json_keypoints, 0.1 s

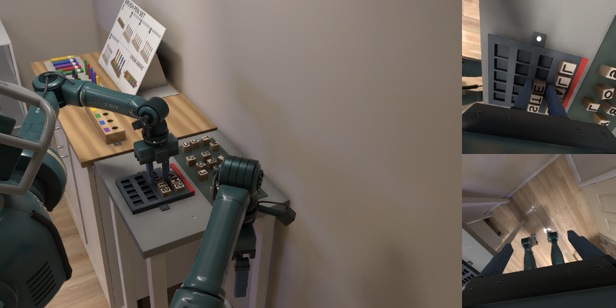R 478 -64 169, 0 0 -100, 0 -100 0, 110. L 339 399 36, 0 0 -100, 93 36 0, 31. Base. Camera 359 -667 837, 14 82 -56, 99 -14 3
{"right": {"points": [478.1, -64.4, 289.0, 478.1, 0.6, 169.0, 478.1, -129.4, 169.0]}, "left": {"points": [338.0, 399.8, 156.0, 362.3, 408.6, 36.1, 314.8, 390.2, 35.9]}, "base": [0.0, 0.0, 0.000]}

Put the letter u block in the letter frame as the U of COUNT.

{"right": {"points": [478.0, -64.5, 288.9, 478.0, 0.5, 168.9, 477.9, -129.5, 168.9]}, "left": {"points": [345.0, 414.1, 169.8, 368.3, 425.3, 49.9, 323.0, 402.2, 49.7]}, "base": [-0.1, 0.0, 0.000]}
